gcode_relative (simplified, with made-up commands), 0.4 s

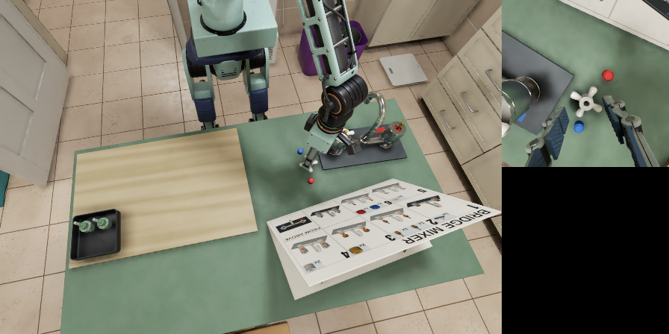R 512 181 941, 0 0 -100, 71 -71 0, 55. Base. Camera 804 -71 1639, -39 8 -92, 20 98 1

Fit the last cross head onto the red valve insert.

G91 G1 X0.1 Y-0.3 Z-2.9
